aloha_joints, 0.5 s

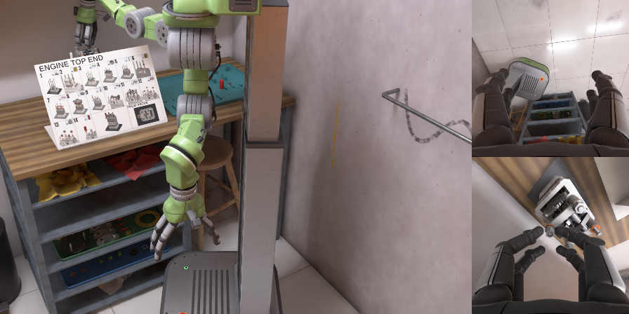R joints 43 41 33 41 57 -136 -71, 544 -596 1030, 17 -3 -98, 16 99 0, 19, tips 19 -18 147, 18 17 146, -18 17 146, -18 -17 147. L joints 87 -63 95 75 129 137 -117, 96 468 924, 0 0 -100, 93 37 0, 126, tips 18 74 147, 18 -74 147, -18 -74 147, -18 74 147. Torso joints 734. Base. Camera 22 1412 1782, -4 -84 -54, -100 3 2
[1.520, -1.097, 1.653, 1.314, 2.245, 2.386, -2.039, 1.00, 0.018, 0.074, 0.147, 0.018, -0.074, 0.147, -0.018, -0.074, 0.147, -0.018, 0.074, 0.147, 0.752, 0.716, 0.574, 0.719, 0.992, -2.368, -1.241, 0.15, 0.019, -0.018, 0.147, 0.018, 0.017, 0.146, -0.018, 0.017, 0.146, -0.018, -0.017, 0.147, 0.734, 0.000, 0.000, 0.000]

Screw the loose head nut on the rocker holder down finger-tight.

[1.520, -1.097, 1.653, 1.314, 2.245, 2.386, -2.038, 1.00, 0.018, 0.074, 0.147, 0.018, -0.074, 0.147, -0.018, -0.074, 0.147, -0.018, 0.074, 0.147, 0.769, 0.877, 0.411, 0.658, 1.216, -2.559, -2.140, 0.15, 0.019, -0.018, 0.147, 0.018, 0.017, 0.146, -0.018, 0.017, 0.147, -0.018, -0.017, 0.146, 0.734, 0.000, 0.000, 0.000]
